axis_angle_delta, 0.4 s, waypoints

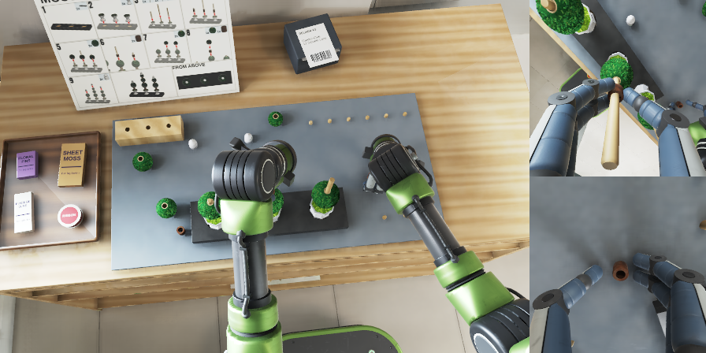R 572 -99 26, 0 0 -100, -95 31 0, 36, tips 0 -27 146, 12 26 147, -12 26 147. L 504 156 219, -1 2 -100, 71 -71 -2, 9, tips 0 14 145, 12 -12 146, -12 -13 146. Camera 230 193 1082, 33 -3 -94, -11 -99 -1

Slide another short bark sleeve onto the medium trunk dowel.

right position: 0.0 0.0 0.0; gripper: 2.5; thumb: 0.0 0.7 0.0; index: 0.0 -0.6 0.0; middle: 0.0 -0.6 0.0
left position: 0.0 0.0 0.0; gripper: 0.0; thumb: 0.0 -0.7 -0.3; index: 0.0 0.7 -0.3; middle: 0.0 0.5 -0.2
